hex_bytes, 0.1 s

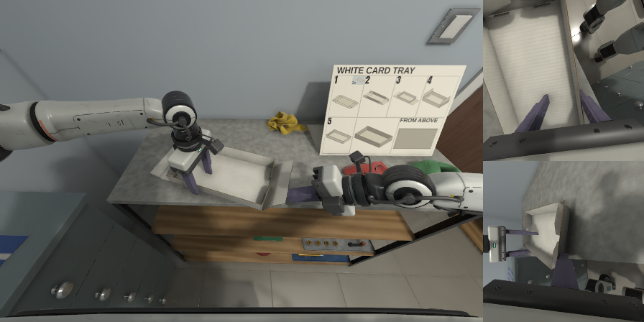R 109 419 237, -72 64 28, 60 77 -23, 0. L -128 444 309, 0 100 2, -36 2 -93, 74. Base. Head 0 49. Camera 1352, 0 75 66, 100 0 0

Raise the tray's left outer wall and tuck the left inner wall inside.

8417DE80C800800800FFF8008008008008008006E3800800800800800
